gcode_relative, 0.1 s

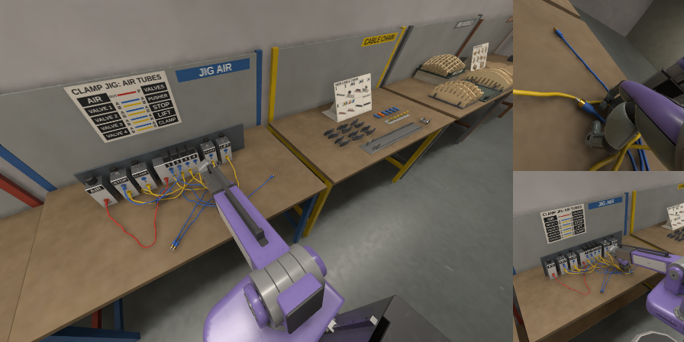R 558 -183 -4, 0 -8 -100, -90 -42 4, 10, tips 17 27 104, 18 68 105, 6 36 87, -8 31 78, -18 32 71. Base. Camera 16 119 838, 51 -45 -73, -66 -75 0

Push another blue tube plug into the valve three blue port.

G91 G1 X1.6 Y-4.1 Z0.2 A0.0 B0.0 C0.0 S10.0
